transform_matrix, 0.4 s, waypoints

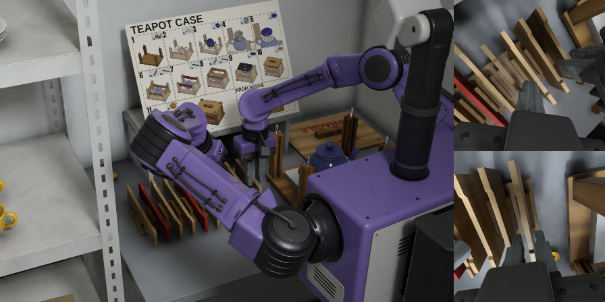R 563 -2 72, 0 0 -100, -9 -100 0, 20. L 585 86 87, 4 -42 -90, -77 -59 24, 0. Base. Camera -724 813 1133, 73 -42 -54, -49 -87 1
right matrix: 0.996 -0.094 0.001 0.563 -0.094 -0.996 -0.002 -0.002 0.001 0.002 -1.000 0.072; gripper: 0.020
left matrix: 0.636 -0.771 0.036 0.585 -0.689 -0.588 -0.424 0.086 0.348 0.245 -0.905 0.087; gripper: 0.000
base: 0.000 0.000 0.000

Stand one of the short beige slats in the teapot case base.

right matrix: 0.995 -0.097 0.002 0.563 -0.097 -0.995 -0.001 -0.002 0.002 0.001 -1.000 0.056; gripper: 0.000
left matrix: 0.636 -0.771 0.038 0.586 -0.687 -0.588 -0.427 0.085 0.351 0.245 -0.904 0.074
